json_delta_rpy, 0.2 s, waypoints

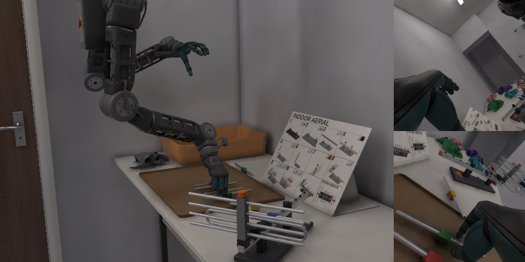R 323 -249 28, 0 0 -100, 8 -100 0, 7, tips 15 31 124, 16 63 125, 6 44 71, -10 40 63. L 359 121 459, 25 -66 -71, -24 67 -70, 96, tips 15 12 123, 21 -106 124, 4 -106 125, -13 -107 122. Base. Camera -186 -1776 579, 27 94 -20, 96 -28 -4

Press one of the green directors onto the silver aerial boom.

{"right": {"position": {"x": 0.0, "y": 0.0, "z": 7.0}, "thumb": {"thumb_x": 0.1, "thumb_y": -0.4, "thumb_z": 0.0}, "index": {"index_x": -0.3, "index_y": 0.8, "index_z": 0.1}, "middle": {"middle_x": 0.0, "middle_y": -0.4, "middle_z": 2.3}, "ring": {"ring_x": 0.0, "ring_y": 0.1, "ring_z": 1.5}}, "left": {"position": {"x": -0.1, "y": 0.2, "z": -0.2}}, "base": {"forward": 0.1, "left": 0.0, "turn_left": 0.0}}
